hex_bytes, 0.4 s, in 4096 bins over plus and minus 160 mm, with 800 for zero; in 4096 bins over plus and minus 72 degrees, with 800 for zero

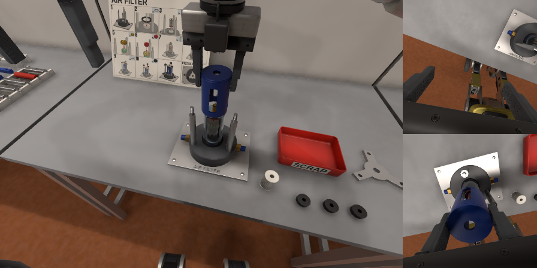R 29 192 297, 0 100 0, 97 0 -23, 59. L -204 108 233, 0 100 0, 100 0 -9, 110. Base. Head 5 50. Camera 422, 0 77 64, 100 0 0

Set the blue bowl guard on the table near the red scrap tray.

80F7FF6D580080080080C800800800800800800000800800800800800
